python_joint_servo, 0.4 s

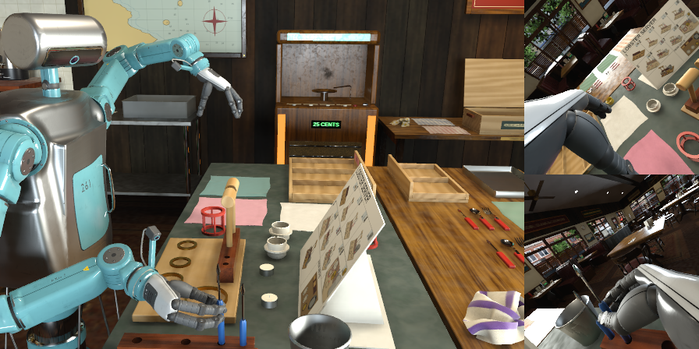R joints -7 35 -11 129 -38 -66 149, 480 -371 124, 96 10 -26, 10 -99 0, 7, tips 15 35 124, 21 56 125, 4 57 125. L joints 12 112 19 120 105 -66 29, 411 349 354, 0 0 -100, -99 15 0, 96, tips 15 12 123, 21 -106 124, 4 -106 125. Torso joints 328. Base. Camera 567 -1133 601, -1 96 -28, 100 2 1
right.servo_j([-0.116, 0.609, -0.189, 2.243, -0.671, -1.160, 2.609])
right.gripper.move(0.007)
right.move_thumb(0.015, 0.035, 0.124)
right.move_index(0.021, 0.056, 0.125)
right.move_middle(0.004, 0.057, 0.125)
left.servo_j([0.212, 1.954, 0.330, 2.098, 1.825, -1.156, 0.508])
left.gripper.move(0.096)
left.move_thumb(0.015, 0.012, 0.123)
left.move_index(0.021, -0.106, 0.124)
left.move_middle(0.004, -0.106, 0.125)
torso.move(0.328)
base.move(0.000, 0.000, 0.000)

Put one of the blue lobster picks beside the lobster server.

right.servo_j([-0.109, 0.683, -0.166, 2.366, -0.527, -1.165, 2.518])
right.gripper.move(0.000)
right.move_thumb(0.017, 0.048, 0.120)
right.move_index(0.020, 0.049, 0.123)
right.move_middle(0.004, 0.053, 0.124)
